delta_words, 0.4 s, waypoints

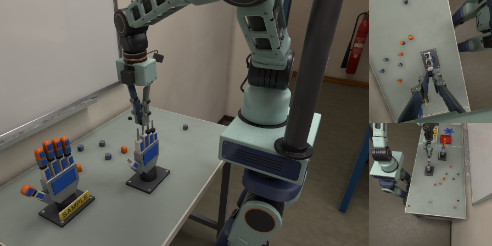R -126 397 754, 2 100 5, 88 0 -47, 13. Base. Camera 644, 0 48 88, 100 -1 0

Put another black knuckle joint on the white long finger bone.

R down 21 close 13 B500500500
